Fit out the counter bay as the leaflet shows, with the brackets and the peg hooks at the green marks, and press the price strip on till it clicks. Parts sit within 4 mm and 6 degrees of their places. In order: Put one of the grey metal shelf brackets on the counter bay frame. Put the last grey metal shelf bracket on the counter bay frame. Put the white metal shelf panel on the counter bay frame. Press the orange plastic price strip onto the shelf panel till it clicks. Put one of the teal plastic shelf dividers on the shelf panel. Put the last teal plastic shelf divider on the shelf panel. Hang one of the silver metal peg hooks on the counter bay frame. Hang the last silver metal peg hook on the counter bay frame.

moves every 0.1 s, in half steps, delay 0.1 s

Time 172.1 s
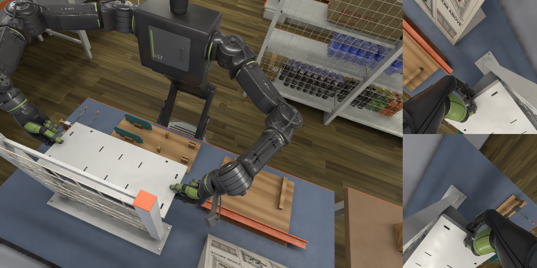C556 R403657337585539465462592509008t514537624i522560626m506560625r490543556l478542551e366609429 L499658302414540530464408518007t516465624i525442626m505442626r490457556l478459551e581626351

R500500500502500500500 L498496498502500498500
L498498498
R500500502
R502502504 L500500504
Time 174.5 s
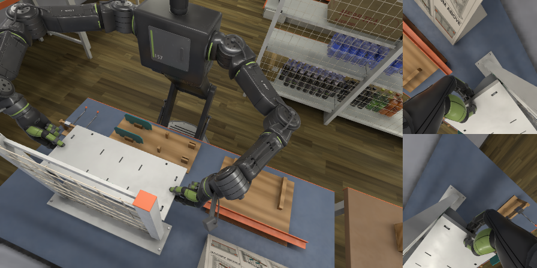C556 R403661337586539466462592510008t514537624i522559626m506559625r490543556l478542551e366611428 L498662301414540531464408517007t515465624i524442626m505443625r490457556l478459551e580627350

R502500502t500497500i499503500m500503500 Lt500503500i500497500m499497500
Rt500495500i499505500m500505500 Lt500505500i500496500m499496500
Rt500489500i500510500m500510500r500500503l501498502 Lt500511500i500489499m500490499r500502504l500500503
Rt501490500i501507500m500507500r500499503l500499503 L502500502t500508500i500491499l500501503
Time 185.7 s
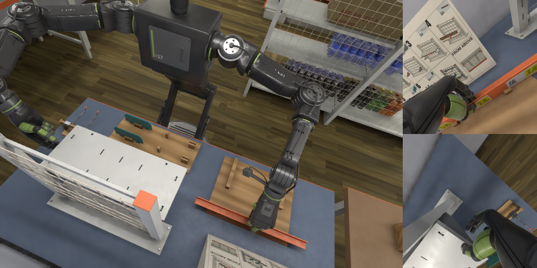C556 R396661339586539466462592510030t515524624i523569626m506569626r490540566l478540559e365612431 L568695289500600501535499594000t515462624i523448625m506448624r490460564l479461558e608624377

Lr500500497l501499498
Lr500500497l501500498
Ll500500498
Lr500500497l500500498
hold
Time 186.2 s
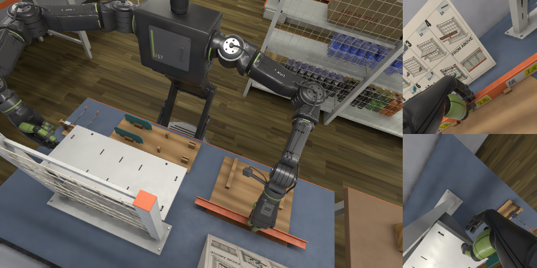C556 R396661339586539466462592510030t515524624i523569626m506569626r490540566l478540559e365612431 L568695289500600501535499594000t515461624i523448625m505448624r491460560l479460554e608624377

L498494500r499499497l500499498
L498492500
L498486500
L500480502r500499499l500499499
L500474502
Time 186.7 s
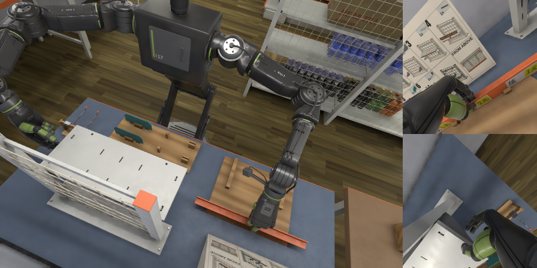C556 R396661339586539466462592510030t515524624i523569626m506569626r490540566l478540559e365612431 L567694289500600501535499594000t515461624i523448625m505448624r490459557l478459552e608623377

L500472502
L498472504i498509496r500499499l500500499
L498470504
L498472502
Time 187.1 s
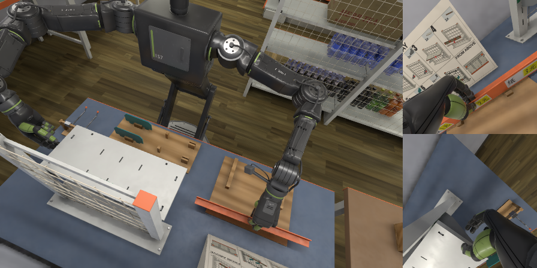C556 R396661339586539466462592510030t515524624i523569626m506569626r490540566l478540559e365612431 L567688289500600501535499594000t515461624i523448625m505448624r490458556l478458551e609622378

L498476502
L498484502
hold
hold
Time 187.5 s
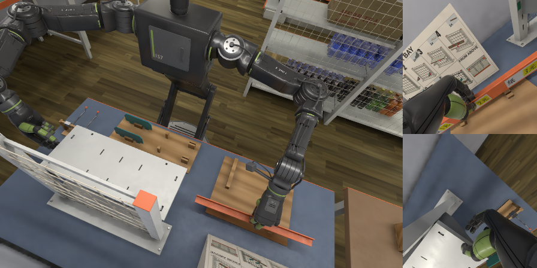C556 R396661339586539466462592510030t515524624i523569626m506569626r490540566l478540559e365612431 L567685289500600501535499594000t515461624i523448625m505448624r490458556l478459551e609621378

L500494504
L500482506
L500468510498502500500
L500452514
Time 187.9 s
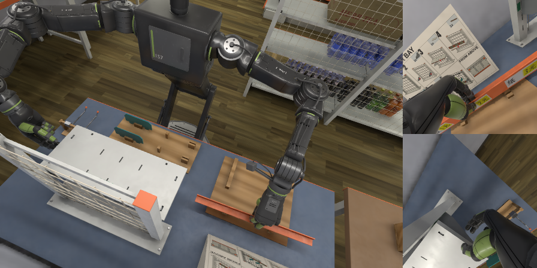C556 R396661339586539466462592510030t515524624i523569626m506569626r490540566l478540559e365612431 L567682290500600501535499594000t515461624i523448625m505448624r490458556l478459551e610620379

L498438518498500502500
L498422520498500504500
L502414520498502502500
L504414520496502502500
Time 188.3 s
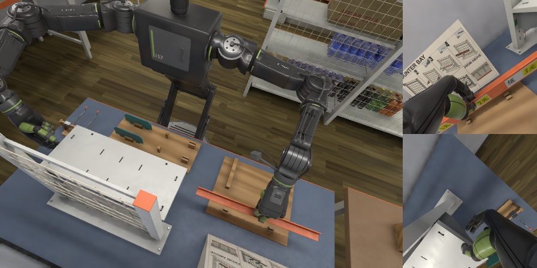C556 R396661339586539466462592510030t515524624i523569626m506569626r490540566l478540559e365612431 L567668293498600499536502593000t515460624i523448625m505448624r490458556l478459551e613616384

L500420522498502504500
L492422526498502502500
L480426532498502502500
L457446539
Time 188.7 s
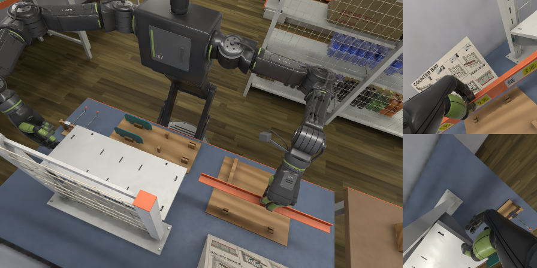C556 R396661339586539466462592510030t515524624i523569626m506569626r490540566l478540559e365612431 L566651298497600497537504593000t515460624i523448625m505448624r490458556l478459551e615613388

L437464545
L427476545
L423480543
L421484543
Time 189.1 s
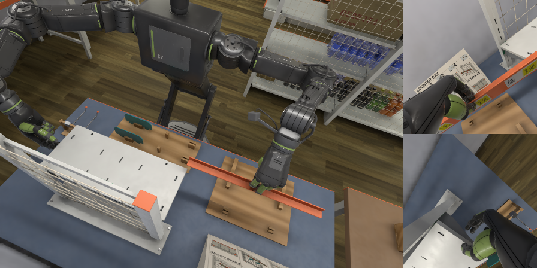C556 R396661339586539466462592510030t515524624i523569626m506569626r490540566l478540559e365612431 L555645306496600496538505593000t515460624i523448625m505448624r490458556l478459551e614613387

L423490543
L421494537
L420498533
L420500531e467512444
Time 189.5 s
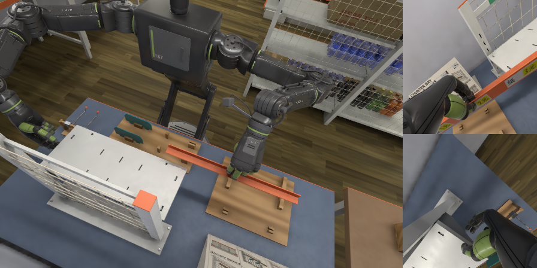C556 R396661339586539466462592510030t515524624i523569626m506569626r490540566l478540559e365612431 L538643314496600496537505593000t515460624i523448625m505448624r490458556l478459551e611616380

L422502529
L424502529
L424504531
L420502531
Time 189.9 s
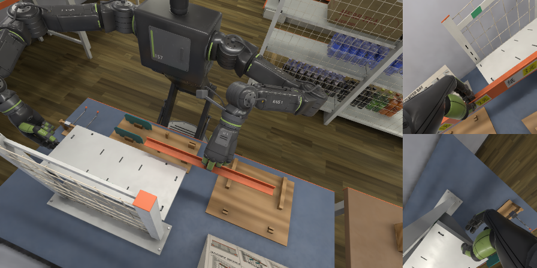C556 R396661339586539466462592510030t515524624i523569626m506569626r490540566l478540559e365612431 L519644321496600497537505593000t515460624i523448625m505448624r490458556l478459551e599620364

L416500533
L414500533
L413500535
L416500533t501480491r500499500
